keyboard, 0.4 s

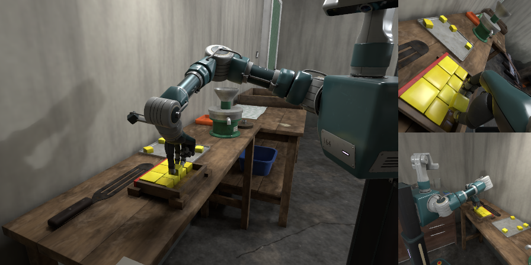R -68 325 686, 0 100 1, 32 -1 95, 32, tips 15 18 125, 23 65 125, 6 65 125, -10 41 61, -22 40 55. Base. Camera 418, 0 30 95, 100 0 0

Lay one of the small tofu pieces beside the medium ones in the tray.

> a4 f4 s25 e4 x15
